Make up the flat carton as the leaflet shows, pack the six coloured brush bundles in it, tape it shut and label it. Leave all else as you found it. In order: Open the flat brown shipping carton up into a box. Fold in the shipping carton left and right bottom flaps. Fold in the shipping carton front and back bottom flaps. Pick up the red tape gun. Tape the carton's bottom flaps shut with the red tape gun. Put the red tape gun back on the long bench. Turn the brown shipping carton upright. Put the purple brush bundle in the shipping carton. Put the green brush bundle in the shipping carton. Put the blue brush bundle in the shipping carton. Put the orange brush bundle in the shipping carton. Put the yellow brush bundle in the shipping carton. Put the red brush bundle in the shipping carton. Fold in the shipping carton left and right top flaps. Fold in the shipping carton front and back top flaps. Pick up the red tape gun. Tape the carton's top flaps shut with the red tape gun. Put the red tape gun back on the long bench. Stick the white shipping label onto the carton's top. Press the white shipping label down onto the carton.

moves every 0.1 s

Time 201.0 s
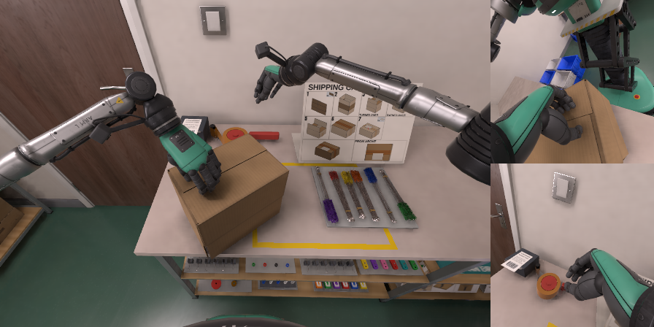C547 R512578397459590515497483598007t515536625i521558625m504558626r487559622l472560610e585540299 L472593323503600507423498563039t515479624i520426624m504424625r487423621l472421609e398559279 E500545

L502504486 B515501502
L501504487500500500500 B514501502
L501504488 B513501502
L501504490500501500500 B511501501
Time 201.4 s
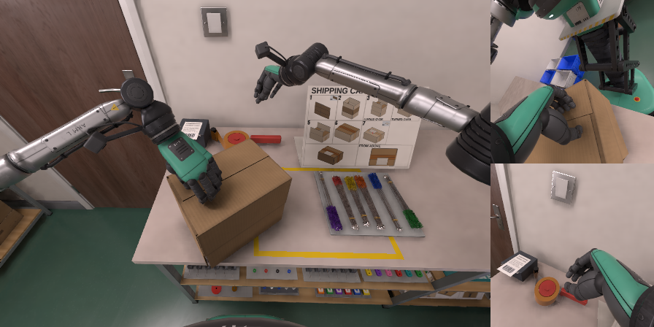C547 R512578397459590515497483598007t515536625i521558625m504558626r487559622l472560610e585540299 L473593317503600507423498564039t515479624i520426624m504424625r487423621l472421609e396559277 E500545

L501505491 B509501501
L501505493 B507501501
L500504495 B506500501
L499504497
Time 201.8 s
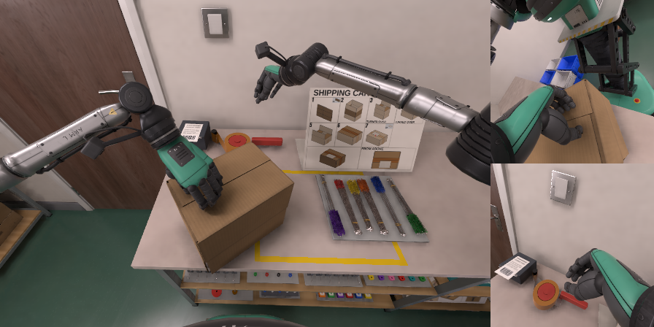C547 R512578397459590515497483598007t515536625i521558625m504558626r487559622l472560610e585540299 L474593314503600507423498564039t515479624i520426624m504424625r487423621l472421609e395559276 E500545

B502500500
hold
L499505500
hold
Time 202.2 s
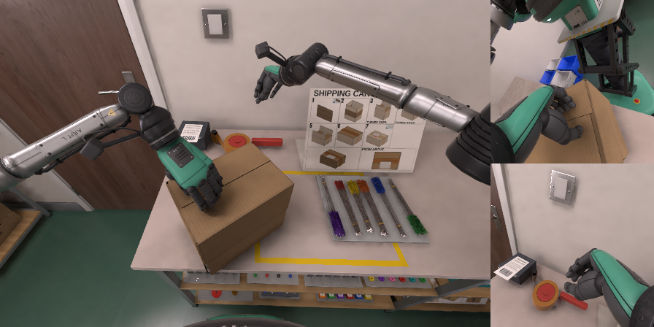C547 R512578397459590515497483598007t515536625i521558625m504558626r487559622l472560610e585540299 L474593314503600507423498564039t515479624i520426624m504424625r487423621l472421609e395559276 E500545

hold
L500500501
R500502501e499507500 L500499501
R500505501e499516500 Le500503501
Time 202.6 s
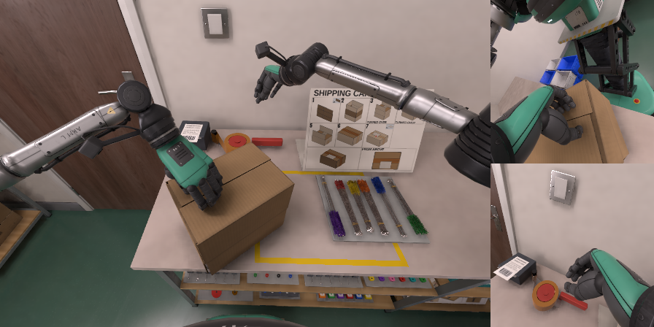C547 R512578397459590515497483598007t515536625i521558625m504558626r487559622l472560610e585540299 L474591314503600507423498564039t515479624i521426625m504424625r487423621l472421609e395558276 E500545

R500509500e498523500 Le499507501
R500512500e498527500 Le499509502
R500514501e498530500 Le499511504
R500517501e498532501 Le499514505
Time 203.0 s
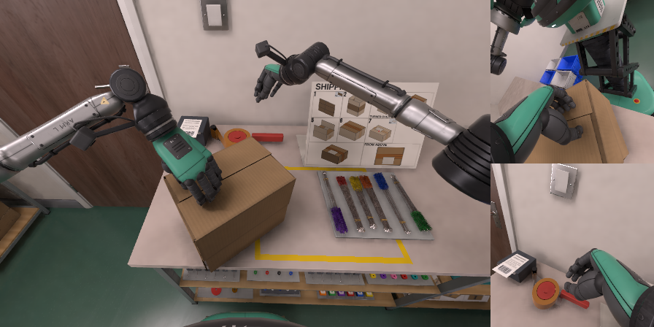C547 R512578396459590515497483598007t515536625i521558625m504558626r487559622l472560610e584546298 L474586312503600507423498564039t515479624i521426625m504424625r487423621l472421609e395556276 E500545

R500520500e499533501 Le499516506
R499520500e499534501 L500501501e499516506
R500521501e498535502 Le499516507
R500522501e498535502 Le500517508
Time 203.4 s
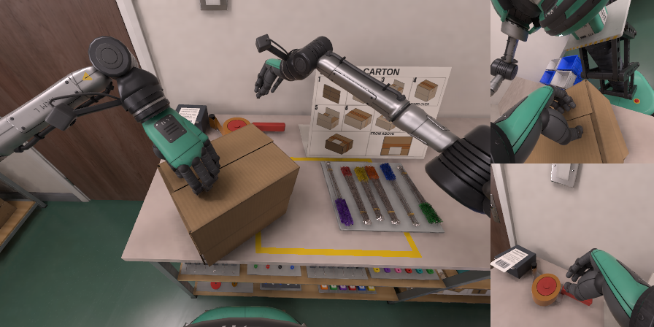C549 R512578393459590515497483598007t515536625i521558625m504558626r487559622l472560610e584551295 L474577310503600507423498564039t515479624i521426625m504424625r487423621l472421609e395553276 E500545

R499522500e498535502 Le500517508
R499521500e497534502 Le500516508
R500519500e497533502 Le500516508
R500518500e497532502 L500502500e500516508
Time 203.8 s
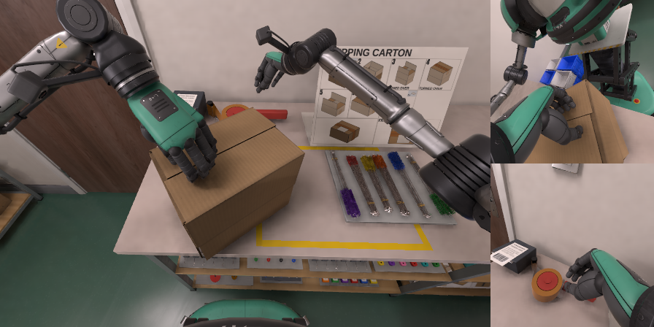C551 R512577390459590515497483598007t515536625i521558625m504558626r487559622l472560610e583556293 L474567307503600507423498564039t515479624i521426625m504424625r487423621l472421609e395550277 E500545

R500515501e497529503 Le500515508
R500513500e496525502 Le500512507
R500509500e496520501 L499502501e500509505
R499506500e495516500 L500502501
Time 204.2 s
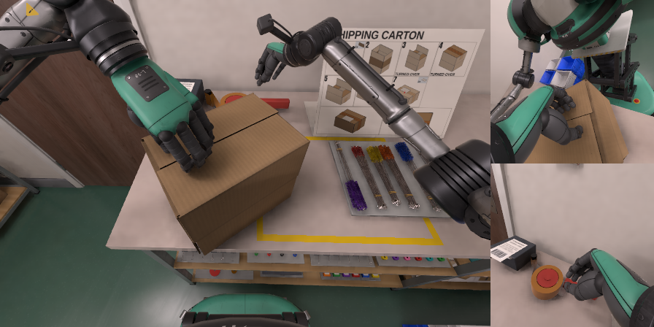C552 R512575388459590515497482598007t515536625i521558625m504558626r487559622l472560610e582560291 L474561304503600507423498564040t515479624i521425625m504424625r487423621l472421609e395548277 E500545

Re494512500 L500503501
R500501500
hold
hold
hold
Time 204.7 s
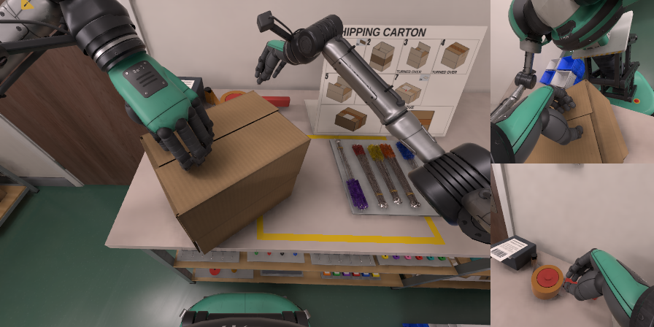C552 R512574387459590515497482598007t515536625i521558625m504558626r487559622l472560610e581562290 L474560304503600507423498564040t515480624i521426625m504424625r487423621l472421609e395548278 E500545

R504509509500501500500t500498500i500503500m500502500r500502500l500502500
R507517518500502500500t500492500i500508500m500508500r500507500l500507500
R508522522500502500500t500487500i500513500m500513500r500510500l500511500
R507522521500502500500t500483500i500517500m500515500r500514500l501513500
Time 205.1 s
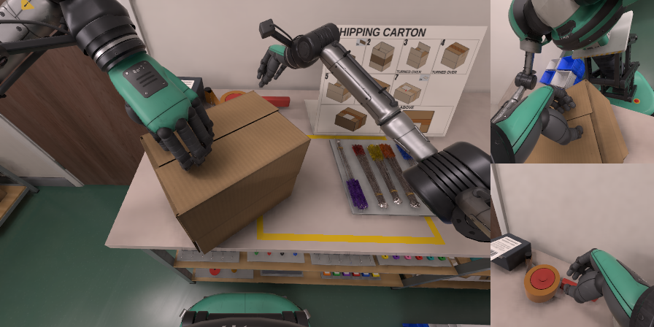C552 R514580393459590515499483599020t515529625i521565625m504565626r487565622l472567610e578562291 L474560304503600507423498564040t515480624i521425625m504424625r487423621l472421609e395548278 E500545

R506523519500502500500t500482500i500518500m500516500r500516500l501514500
R504523518500503500500t500486500i500514500m500514500r500513500l500515499
R502524517r500510500
R500525516
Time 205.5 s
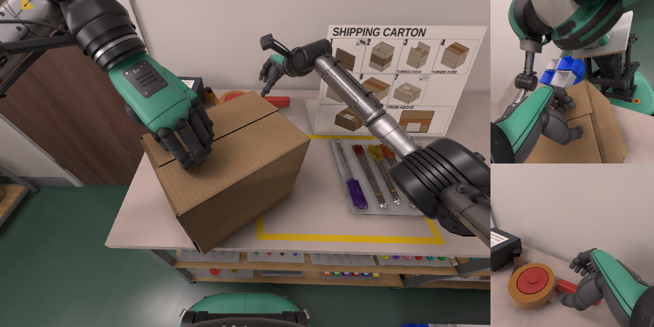C552 R516589401459590516502483599057t515511625i521583625m504583626r487581622l473584609e572562293 L474560304503600507423498564040t515480624i521426625m504424625r487423621l472421609e395548278 E500545

R499527515l500502500
R497526512
R497516507
R499506503
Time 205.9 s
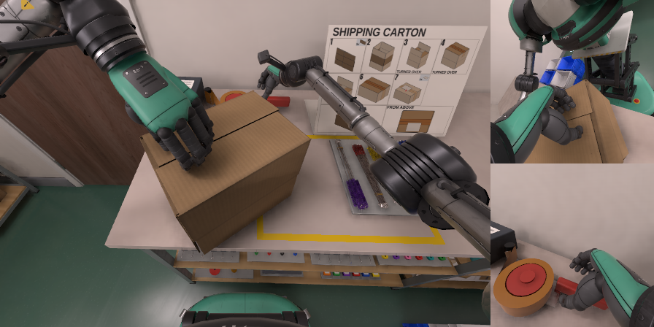C552 R515599405460590516502483599059t515510625i521584625m504584626r487584622l472586609e566561295 L474560304503600507423498564040t515479624i521425625m504424625r487423621l472421609e395548277 E500545

hold
hold
R499506500
R499511500
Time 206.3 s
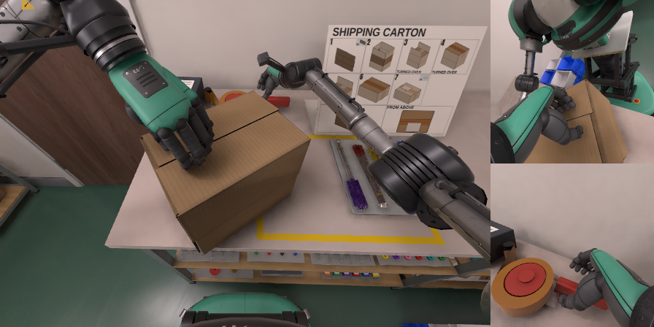C552 R515601406460590516502483599059t515510625i521584625m504584626r487584622l473586609e565561295 L474560304503600507423498564040t515480624i521425625m504424625r487423621l472421609e395548278 E500545

R499514499
R499514499
R499514499
R498513500
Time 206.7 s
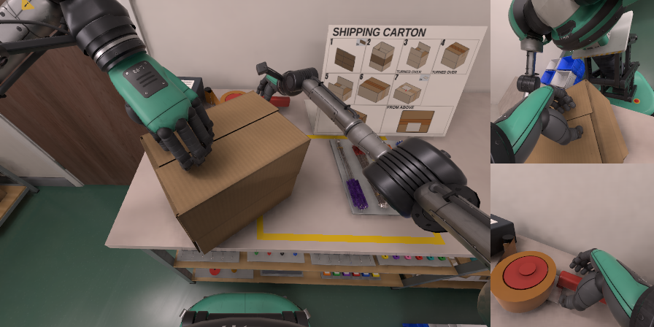C552 R515606405460590516502483599059t515510625i521584625m504584626r487584622l473586609e564563294 L474560304503600507423498564040t515480624i521425625m504424625r487423621l472421609e395548278 E500545

R499508500
R499503500
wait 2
Rt500502500i500497500m500497500r500497500l500497500
Rt500504500i500495500m500495500r500495500l500495500
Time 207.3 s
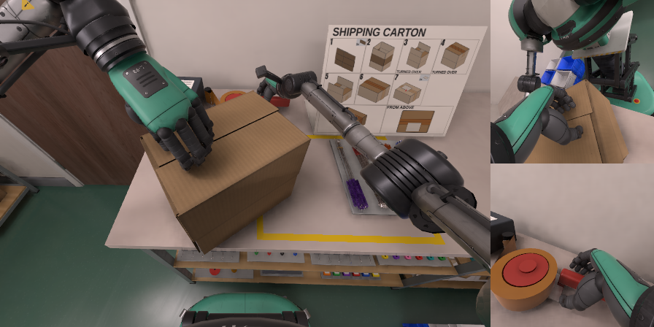C552 R514608405460590516502483599058t515510625i521584625m504583626r487584622l473586609e563563294 L474560304503600507423498564040t515480624i521425625m504424625r487423621l472421609e395548278 E500545

Rt500505500i500495500m500495500l500495500
Ri500495500m500495500r500495500l500495500
Rt500504500i500495500m500494500r500495500l500495500
Rt500504500i500495500m500494500r500495500l500495500
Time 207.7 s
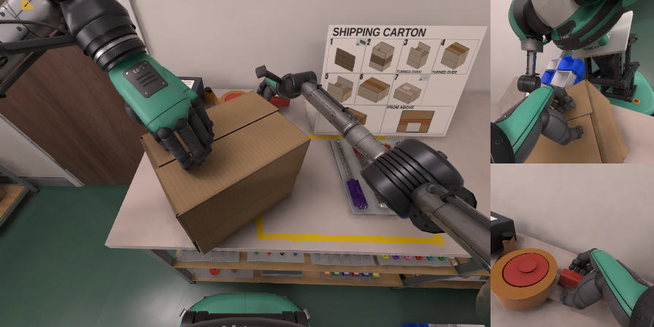C552 R514608405460590516502483599047t515515625i521577625m504577626r487577622l473579609e563563294 L474560304503600507423498564040t515480624i521425625m504424625r487423621l472421609e395548278 E500545

Rt500504500i500495500m500494500r500494500l500495500
Rt500505500i500495500m500494500r500494500l500495500
Rt500505500i500495500m500494500r500494500l500495500
Rt500505500i500495500m500494500r500494500l500495500
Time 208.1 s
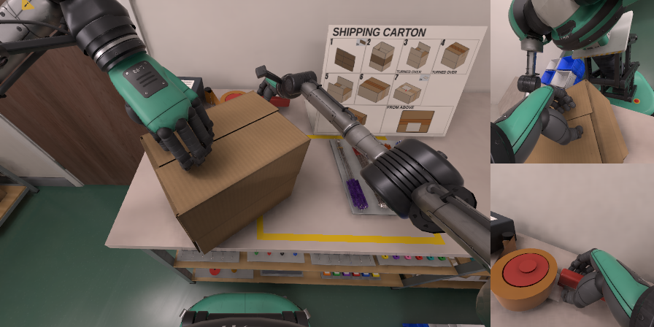C552 R514608405460590516502483599034t515520625i521571625m504569626r487570622l473573609e563563294 L474560304503600507423498564040t515480624i521425625m504424625r487423621l472421609e395548278 E500545

Rt500505500i500495500m500494500r500494500l500495500
Rt500506500i500495500m500494500r500494500l500495500
Rt500506500i500495500m500499500r500494500l500495500
Rt500506500i500494500r500494500l500495500
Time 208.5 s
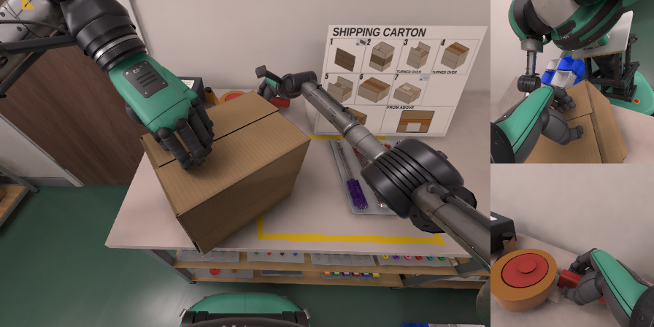C552 R514608405460590516502483599022t515527625i521565626m504563626r487563622l473566609e563563294 L474560304503600507423498564040t515480624i521425625m504424625r487423621l472421609e395548278 E500545

Rt500506500i500494500r500494500l500495500
Rt500502499i500498499m500498499r500498499l500494500
Rt501518494i499491497m500493498r501496498l500496500
Rt503533486i499484493m500489496r501494498
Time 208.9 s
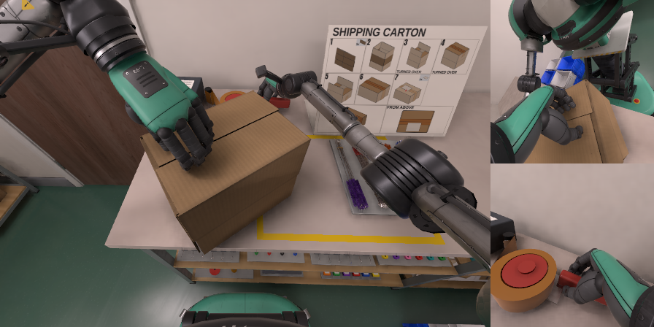C552 R514608405460590516502483599019t516529625i521563625m504562625r487560622l473560609e563563294 L474560304503600507423498564040t515480624i521425625m504424625r487423621l472421609e395548278 E500545

Rt505543478i499478490m500488495r501494498l500498499
Rt505541479i499478491m501490495l500497499
Rt504541479i499477491m501489496r501494498
Rm501489495
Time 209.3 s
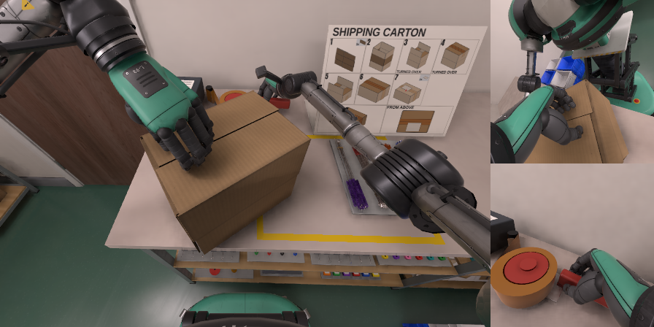C552 R514608405460590516502483599015t516531624i519563625m504561625r488559622l472558609e563563294 L474560304503600507423498564040t515480624i521425625m504424625r487423621l472421609e395548278 E500545

Ri501476490l501499500
hold
hold
hold
